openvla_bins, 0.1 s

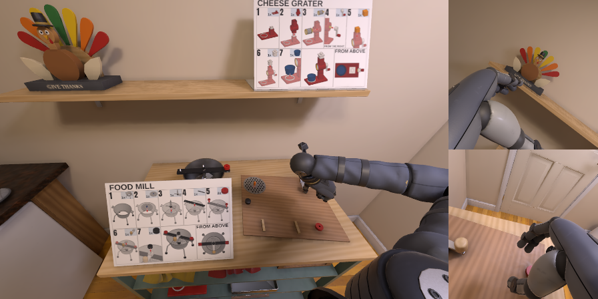R 362 171 602, 7 64 77, 97 12 -20, 46, tips 14 17 125, 23 77 125, 7 77 126, -10 40 66, -22 39 59. L -428 28 122, 51 -42 75, 79 57 -22, 96, tips 15 12 123, 21 -106 124, 4 -106 125, -13 -107 122, -28 -104 102. Base. Camera 644, 0 -81 -58

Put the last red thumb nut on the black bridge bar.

133 149 126 116 128 133 121 128 128 128 128 128 128 128 128 128 128 128 128 128 128 128 128 128 128 128 128 128 255 128 128 128 128 128 128 128 128 128 128 128 128 128 128 128 128 128 128
